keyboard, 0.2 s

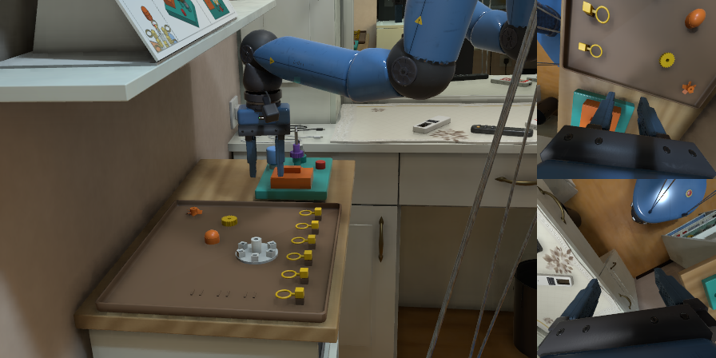R 352 324 1520, 0 100 0, -48 0 -88, 94. L -21 399 1145, 0 100 0, -100 0 3, 41. Base. Camera 481, -2 34 94, 100 5 0

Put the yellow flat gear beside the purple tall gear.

L> a33 f16 s35 e3
